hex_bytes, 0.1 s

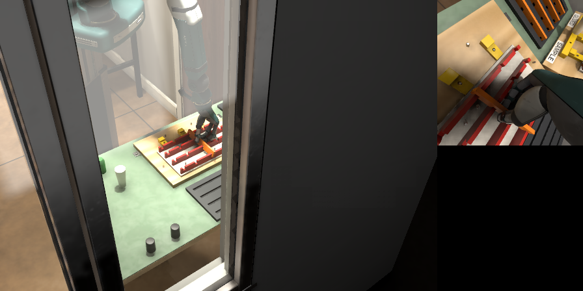R -49 1225 1431, -32 83 -45, 76 51 40, 4, tips 14 27 126, 21 45 117, 4 48 119. Base. Camera 1257, 1 66 75, 100 -1 0

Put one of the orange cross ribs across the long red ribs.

8048108057F97FB7F3FFF800800800800800800800800800800800800
